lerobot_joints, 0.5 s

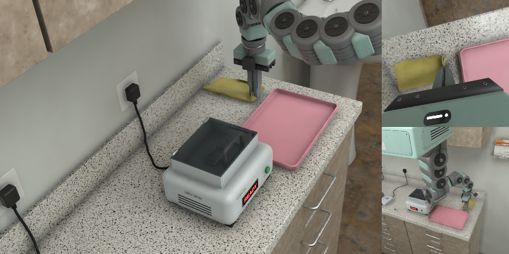R joints 29 2 -30 25 -62 -34 51, 524 -53 19, 0 0 -100, -100 0 0, 3. Torso joints 490. Base. Camera -100 1108 928, 48 -63 -62, -83 -54 -9
{"j1.pos": 29.0, "j2.pos": 2.3, "j3.pos": -30.1, "j4.pos": 25.1, "j5.pos": -61.8, "j6.pos": -34.0, "j7.pos": 51.5, "grip.pos": 3, "t1.pos": 489.5, "forward.pos": 0.0, "left.pos": 0.0, "turn_left.pos": 0.0}

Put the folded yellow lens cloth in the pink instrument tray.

{"j1.pos": 19.7, "j2.pos": 3.3, "j3.pos": -31.2, "j4.pos": 28.4, "j5.pos": -68.4, "j6.pos": -36.6, "j7.pos": 56.4, "grip.pos": 5, "t1.pos": 489.7, "forward.pos": 0.0, "left.pos": 0.0, "turn_left.pos": 0.0}
